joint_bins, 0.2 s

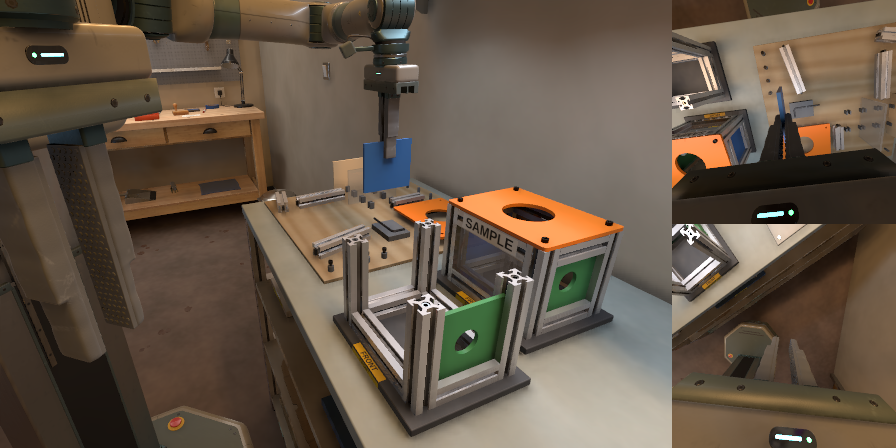R joints 76 57 -69 130 -90 102 -109, 467 -279 273, 0 0 -100, 0 -100 0, 20. L joints 80 64 -82 117 -94 92 -85, 517 364 231, 0 0 -100, -67 75 0, 5. Torso joints 860. Base. Camera 671 -416 422, -30 86 -41, 95 32 -3

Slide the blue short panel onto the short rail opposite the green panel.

128 128 128 128 128 128 128 39 131 106 130 127 129 134 148 0 128 128 128 128
